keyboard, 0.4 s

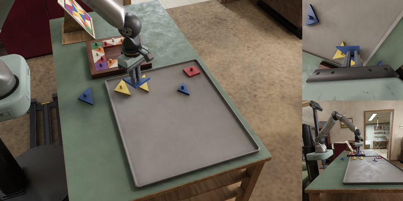R -91 703 817, 0 100 0, -66 0 -75, 11. Base. Camera 800, -3 71 70, 100 5 0

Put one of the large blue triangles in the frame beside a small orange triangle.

> a16 r1 w33 q15 x11
